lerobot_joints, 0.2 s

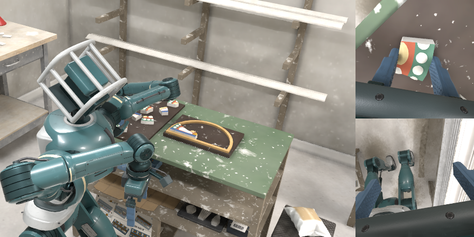R joints -9 128 37 118 -46 91 -135, 321 -265 1137, 0 0 -100, 0 -100 0, 110. L joints 101 47 100 113 90 70 44, -14 585 856, 0 0 -100, -41 91 0, 47. Torso joints 357. Base. Camera 560 -1143 1965, -14 86 -50, 97 21 8
{"right_j1.pos": -9.3, "right_j2.pos": 128.1, "right_j3.pos": 37.4, "right_j4.pos": 118.4, "right_j5.pos": -45.6, "right_j6.pos": 90.7, "right_j7.pos": -135.3, "right_grip.pos": 100, "left_j1.pos": 101.3, "left_j2.pos": 47.0, "left_j3.pos": 100.2, "left_j4.pos": 113.3, "left_j5.pos": 90.0, "left_j6.pos": 70.1, "left_j7.pos": 44.4, "left_grip.pos": 42, "t1.pos": 356.6, "forward.pos": 0.0, "left.pos": 0.0, "turn_left.pos": 0.0}

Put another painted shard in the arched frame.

{"right_j1.pos": -9.3, "right_j2.pos": 128.1, "right_j3.pos": 37.4, "right_j4.pos": 118.4, "right_j5.pos": -45.7, "right_j6.pos": 90.7, "right_j7.pos": -135.3, "right_grip.pos": 100, "left_j1.pos": 101.5, "left_j2.pos": 46.6, "left_j3.pos": 99.1, "left_j4.pos": 113.6, "left_j5.pos": 89.6, "left_j6.pos": 70.9, "left_j7.pos": 44.5, "left_grip.pos": 34, "t1.pos": 356.6, "forward.pos": 0.0, "left.pos": 0.0, "turn_left.pos": 0.0}
